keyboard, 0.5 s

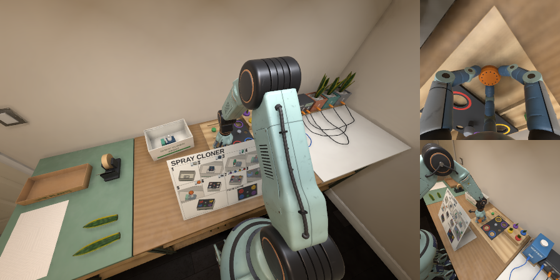R 79 687 504, 0 100 0, -61 0 79, 35, tips 0 -26 146, 22 12 145, -22 12 145. Base. Head -18 50. Camera 709, 0 77 64, 100 0 0

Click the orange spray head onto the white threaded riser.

> a1 r11 x16 thumb 0 7 -3 index -9 -5 -5 middle 9 -5 -6
